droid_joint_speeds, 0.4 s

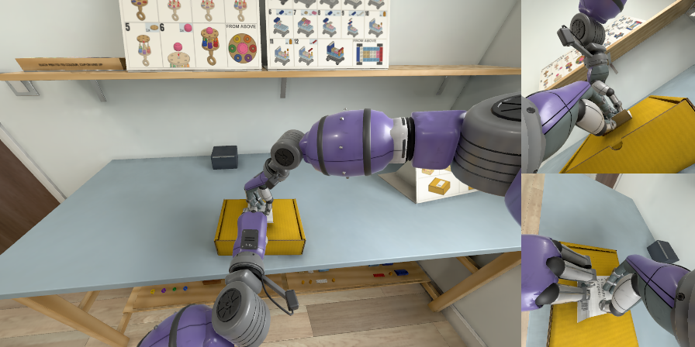R joints 132 23 -114 88 98 -46 8, 552 -4 90, -11 -17 -98, 56 81 -20, 20, tips 15 29 124, 21 63 125, 4 65 125, -13 66 121. L joints 44 19 -56 126 -49 -68 60, 497 4 97, 74 -3 -67, -67 3 -74, 0, tips 17 -40 124, 21 -55 125, 4 -56 125, -13 -55 121. Torso joints 362. Base. Head 0 36. Camera 193 0 478, 81 0 -58, 0 -100 0

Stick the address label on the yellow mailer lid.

[0.00, 0.00, 0.00, 0.01, 0.00, 0.00, 0.00, 0.74, 0.000, 0.000, 0.000, -0.001, 0.003, -0.001, -0.002, 0.001, 0.001, 0.000, 0.000, 0.000, -0.08, 0.00, -0.04, 0.09, -0.07, -0.04, -0.03, 0.79, -0.005, 0.034, 0.000, 0.000, -0.022, -0.001, 0.000, -0.021, 0.000, 0.000, -0.022, 0.000, 0.000, 0.000, 0.000, 0.000, 0.00, 0.00]
